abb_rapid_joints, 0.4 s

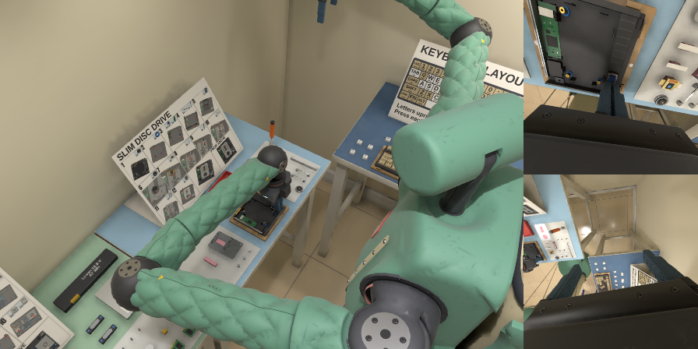R joints -27 88 54 105 95 -116 14, 543 -718 1225, 0 0 -100, 0 -100 0, 110. L joints 75 8 -97 113 -100 86 -82, 468 -207 829, -14 2 -99, -12 -99 0, 3. Torso joints 669. Camera 174 535 1978, 27 -57 -78, -90 -44 0
T_ROB_R: MoveAbsJ [-27.0,87.6,54.0,104.7,94.7,-116.4,14.2], vmax, fine, tool0;
T_ROB_R: g_MoveTo 110.0;
T_ROB_L: MoveAbsJ [75.0,8.3,-97.2,112.8,-99.7,85.9,-81.6], vmax, fine, tool0;
T_ROB_L: g_MoveTo 3.2;
Set_torso [668.6];

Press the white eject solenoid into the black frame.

T_ROB_L: MoveAbsJ [74.9,8.4,-97.3,112.7,-99.7,85.9,-81.6], vmax, fine, tool0;
T_ROB_L: g_MoveTo 13.1;
